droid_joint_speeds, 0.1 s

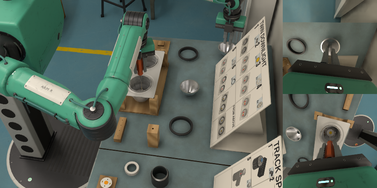R joints 85 23 -79 110 -92 101 -26, 490 -27 945, 1 -2 -100, -92 -39 0, 25. L joints 84 20 -80 42 -100 92 -78, 806 251 882, 0 0 -100, 98 -17 0, 9. Torso joints 560. Base. Camera 738 -957 1868, -18 65 -74, 98 19 -6

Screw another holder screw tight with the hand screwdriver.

[-0.01, 0.00, -0.01, -0.01, -0.02, -0.01, -0.01, 1.00, 0.00, -0.01, 0.00, -0.01, 0.00, 0.00, -0.01, 0.91, -0.002, 0.000, 0.000, 0.00]
